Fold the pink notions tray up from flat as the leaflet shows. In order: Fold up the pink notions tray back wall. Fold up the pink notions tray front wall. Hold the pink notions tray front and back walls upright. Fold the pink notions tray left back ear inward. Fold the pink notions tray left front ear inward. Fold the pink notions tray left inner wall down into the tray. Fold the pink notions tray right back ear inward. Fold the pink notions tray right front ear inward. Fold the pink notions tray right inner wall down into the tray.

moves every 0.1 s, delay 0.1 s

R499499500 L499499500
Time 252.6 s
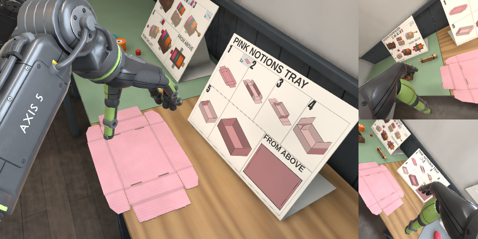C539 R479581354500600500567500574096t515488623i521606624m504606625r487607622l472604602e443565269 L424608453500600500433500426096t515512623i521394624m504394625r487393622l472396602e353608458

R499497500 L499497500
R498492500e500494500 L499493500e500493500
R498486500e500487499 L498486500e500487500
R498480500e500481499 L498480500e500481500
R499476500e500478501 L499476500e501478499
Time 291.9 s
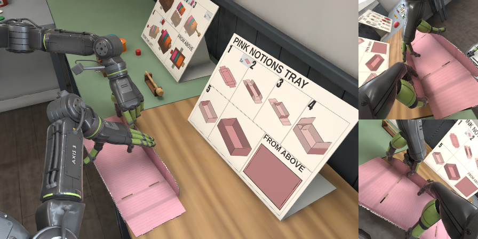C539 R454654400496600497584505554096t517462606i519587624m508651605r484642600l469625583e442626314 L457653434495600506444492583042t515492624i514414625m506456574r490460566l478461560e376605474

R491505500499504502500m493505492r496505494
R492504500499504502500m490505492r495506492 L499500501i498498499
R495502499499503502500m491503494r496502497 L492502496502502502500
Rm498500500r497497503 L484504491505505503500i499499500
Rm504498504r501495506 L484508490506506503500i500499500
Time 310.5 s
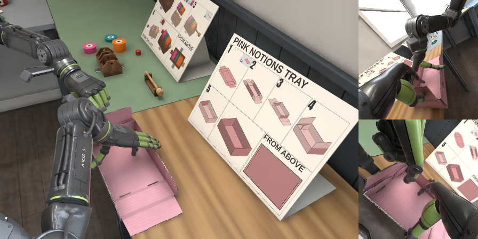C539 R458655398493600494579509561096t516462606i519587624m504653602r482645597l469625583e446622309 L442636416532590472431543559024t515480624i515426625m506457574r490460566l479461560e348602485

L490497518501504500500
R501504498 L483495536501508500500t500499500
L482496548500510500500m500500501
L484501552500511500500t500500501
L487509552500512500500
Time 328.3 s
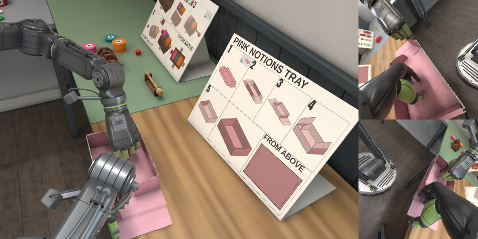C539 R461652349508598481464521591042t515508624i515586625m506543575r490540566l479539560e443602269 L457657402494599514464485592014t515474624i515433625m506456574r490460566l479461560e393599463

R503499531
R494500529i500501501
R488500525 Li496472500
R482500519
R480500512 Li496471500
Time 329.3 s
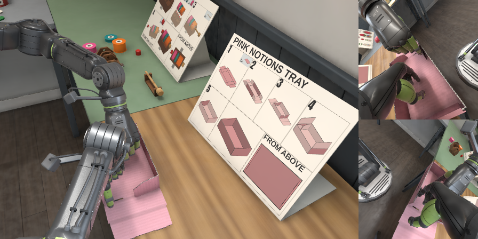C539 R456651368508598481464520591042t515508624i515586626m506543575r490540566l479539560e449608284 L457657402494599514464485592014t515474624i515433625m506457574r490460566l479461560e393599463

R534498474511505504500
R520496458516510505500 Li495470500
R507494452519512505500
R498494461520512504500
R495496474521511504500 Li495470499
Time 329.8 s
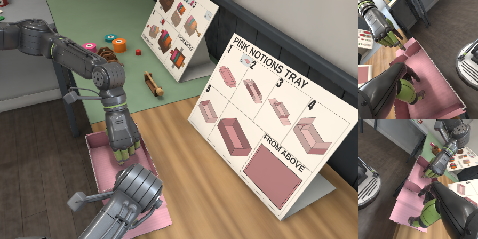C539 R469650354499600505476495597042t515508624i515586625m506543575r490540566l479539560e440604266 L457657402494599514465485592014t515474624i515433625m506457574r490460566l479461560e393599463

R494497481521510504500
R495498484518509503500e477482475 Li496469499
R498500491510505502500
hold
Li496470500
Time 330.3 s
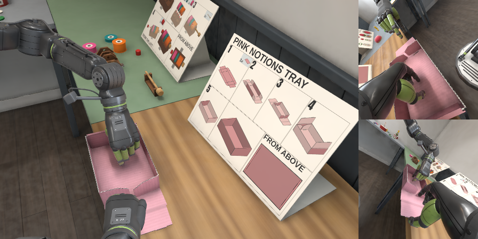C539 R467648344498593537493463593042t515508624i515586625m506543575r490540566l479539560e426595250 L457657402494599514464485592015t515474624i515433625m506456574r490460566l479461560e393599463

R500500501
hold
hold
Li496471500
R501500501
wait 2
R500507495507505500500t500501500i500497500
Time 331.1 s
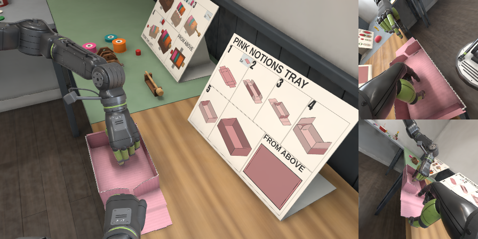C539 R467648344497593537493463593042t515508624i515586625m506543575r490540566l479539560e426596250 L457657402494599514464485592015t515474624i515433625m506456574r490460566l479461560e393599463

R500514491513509500500t500511500i500487500
R500519490513507500500 Li496472500
R499521494510503500500t500510500i500495500
R499522500506501500500t500502500i500497500
R499521504t500502500
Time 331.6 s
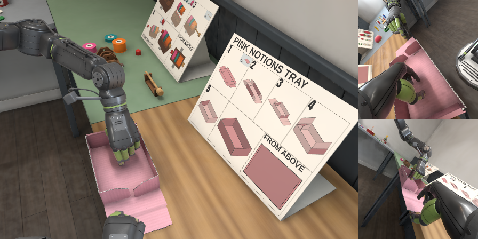C539 R466656342501584554501446584026t515518625i515576625m506543575r490540566l479539560e419601248 L457657402494599514464485592014t515474624i515433625m506456574r490460566l479461560e393599463

R498513508i500495500m500500499r500500499 Li496473501
R495505512t501514497i502485497m500500498r500500497l500501498 Li495473501
R495500514t500506499i500494499m500501500r500500499l500501500
R496497514t500498500i500503500r500500501
R498490510499500501500i499509502l500500501 Li496474501
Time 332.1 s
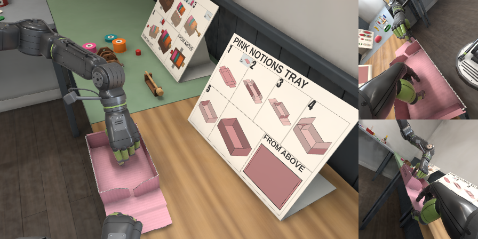C539 R464660347501584554501446584013t516526623i516566624m506543573r490540565l479539559e418608251 L457657402494599514464485592014t515474624i515433625m506456574r490460566l479461560e393599463

R499482507498500501500t499493501r500500501
R498474507496500500500t500497501
R497467512495500500500e514473495 Li496473501
R495466520495500500500e518475500
R494467527494500500500t501502500e520483506
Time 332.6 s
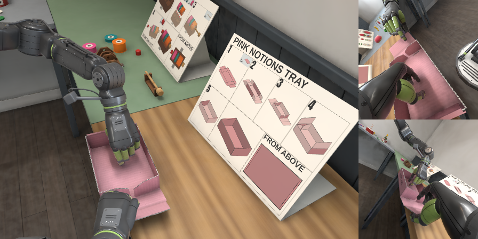C539 R462648352501587549501451587027t515517625i515574626m506544574r490540566l479539559e423600249 L457657402494599514464485592014t515474624i515434625m506457574r490460566l479461560e393599463

R493473533494500500500
R493479537495500500500t501503499
R493487536t500504499 Li496472500
R496493526
R505495499500497501500
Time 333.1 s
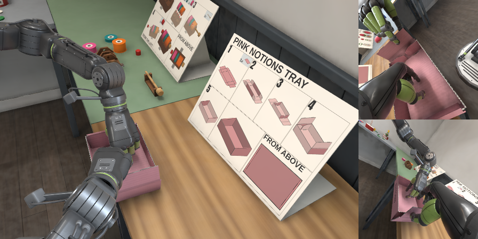C539 R458637369501591542500458591025t515519624i515574626m506544574r490540566l479539559e433598256 L457657402494599514464485592014t515474624i515434625m506457574r490460566l479461560e393599463

R516494470500492501500t500503500
R525497455500490500500t500502500 Li496472500
R529502453500489500500t500501500
R532510455501488500500t500499500 Li496471500
R532518460501488501500
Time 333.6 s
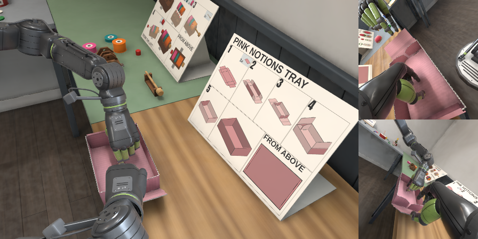C539 R468636352495591541486458590023t515521624i515574626m506544574r490540566l479539559e431596254 L457657402495599514464485592014t515474624i515433625m506457574r490460566l479461560e393599463

R526528472500489501500
R519533487499490500500
R509532503499490500500e514519524 Li496471499
R501523515499491500500 Li496470499
R495507521
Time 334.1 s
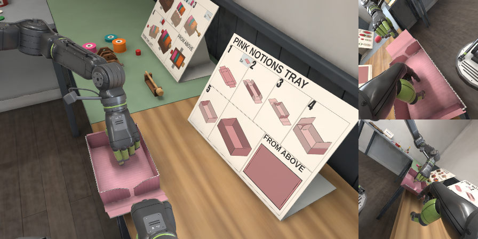C539 R478650343486590540470457585023t515520624i515572625m506544574r490540566l479539559e436605262 L457657402494599514464485592014t515474624i515433625m506456574r490460566l479461560e393599463

R490495526499498500500
R490488529i499507500 Li496472500
R491482526i499502500 Li496475500
R491485525 Li497478501
R491488525 Li497480501
